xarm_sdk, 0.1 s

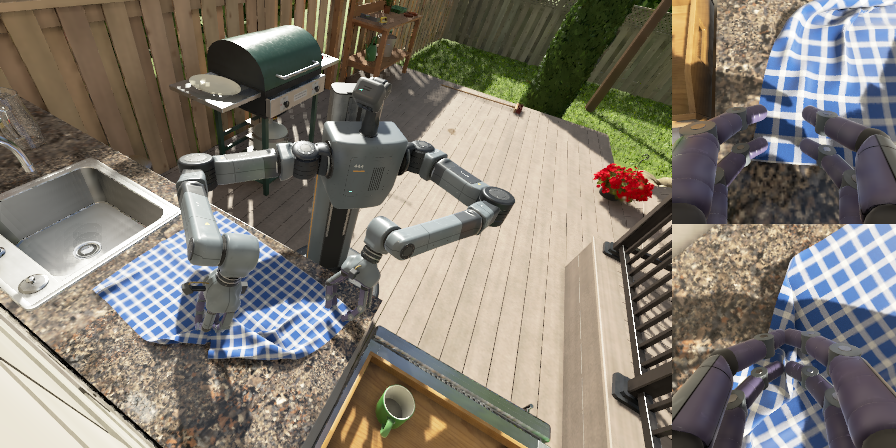R 554 -570 55, 8 -36 -93, -99 -15 -3, 0, tips 22 -5 176, 22 8 177, -22 9 177, -22 -9 178. L 562 -203 30, 34 -45 -82, -80 -60 0, 40, tips 22 30 176, 22 -29 176, -22 -29 176, -22 30 176. Camera 1010 -460 864, -66 28 -69, 26 96 14
right.set_servo_cartesian([554.1, -570.3, 55.2, -178.3, -21.8, -81.9])
right.set_gripper_position(0)
right.move_thumb(22.1, -4.8, 175.9)
right.move_index(22.1, 7.6, 176.6)
right.move_middle(-22.1, 9.5, 177.5)
right.move_ring(-22.1, -9.2, 177.8)
left.set_servo_cartesian([562.3, -202.9, 30.5, -179.8, -34.7, -53.1])
left.set_gripper_position(222)
left.move_thumb(22.2, 29.5, 175.7)
left.move_index(22.1, -29.3, 176.2)
left.move_middle(-22.1, -29.3, 176.0)
left.move_ring(-22.1, 29.7, 175.8)

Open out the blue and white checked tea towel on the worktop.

right.set_servo_cartesian([566.4, -565.4, 81.9, -175.2, -21.4, -78.6])
right.move_thumb(22.1, 19.9, 162.0)
right.move_index(22.1, -28.9, 154.2)
right.move_middle(-22.1, -30.0, 153.8)
right.move_ring(-22.1, 29.9, 153.8)
left.set_servo_cartesian([556.4, -194.9, 28.3, -179.9, -34.7, -52.3])
left.set_gripper_position(223)
left.move_thumb(22.2, 29.8, 175.7)
left.move_index(22.1, -28.9, 176.4)
left.move_middle(-22.1, -28.9, 176.1)
left.move_ring(-22.1, 29.8, 176.2)
